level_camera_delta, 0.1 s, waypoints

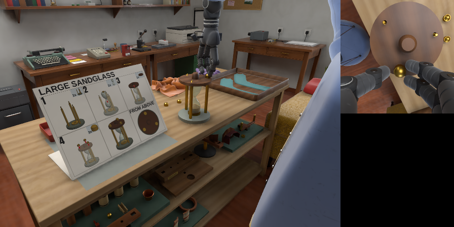R 163 265 971, 0 100 0, -29 0 96, 25, tips 0 -24 176, 15 23 178, -15 23 178. Base. Camera 493, 0 44 90, 100 1 0

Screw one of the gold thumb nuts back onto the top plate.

R500510500500499500500t500499501i500501501m500500500 B500500500
